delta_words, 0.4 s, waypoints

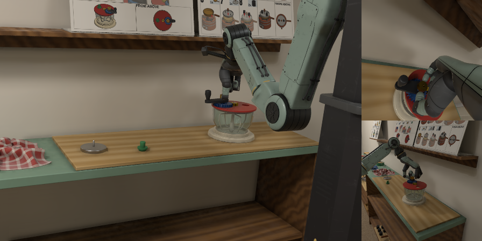R 180 332 1598, 1 100 -1, 12 0 99, 19, tips 22 30 129, 23 83 131, 8 52 89, -13 48 79. Camera 1303, 2 25 97, 100 -7 0

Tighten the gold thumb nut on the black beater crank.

R left 1 down 1 away 2 ccw 35 tipleft 1 close 1t500500500i500500500m500500500r500500500
